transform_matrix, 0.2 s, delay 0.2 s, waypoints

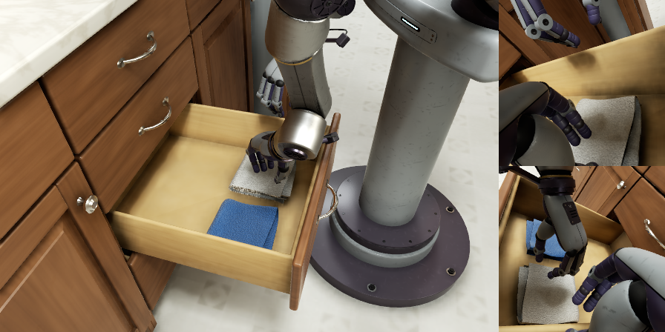R 318 -68 531, 0 1 -100, 88 47 0, 30, tips 16 28 137, 25 74 138, 6 75 137, -14 76 134. L 383 50 439, 1 -5 -100, -24 97 -6, 30, tips 16 -28 137, 25 -75 138, 6 -75 138, -14 -76 134. Camera 559 676 1097, -14 -70 -70, -97 23 -4
right matrix: -0.472 0.882 -0.001 0.318 0.882 0.472 0.006 -0.068 0.006 0.001 -1.000 0.531; gripper: 0.030; thumb: 0.016 0.028 0.137; index: 0.025 0.074 0.138; middle: 0.006 0.075 0.137; ring: -0.014 0.076 0.134
left matrix: -0.971 -0.238 0.012 0.383 -0.238 0.970 -0.055 0.050 0.002 -0.056 -0.998 0.439; gripper: 0.030; thumb: 0.016 -0.028 0.137; index: 0.025 -0.075 0.138; middle: 0.006 -0.075 0.138; ring: -0.014 -0.076 0.134

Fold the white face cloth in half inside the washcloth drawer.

right matrix: -0.466 0.885 0.000 0.318 0.885 0.466 0.008 -0.068 0.007 0.004 -1.000 0.531; thumb: 0.017 0.028 0.137; index: 0.024 0.075 0.138; middle: 0.005 0.075 0.138
left matrix: -0.971 -0.240 0.009 0.386 -0.241 0.969 -0.052 0.050 0.003 -0.053 -0.999 0.407; thumb: 0.016 -0.029 0.137; middle: 0.005 -0.075 0.138
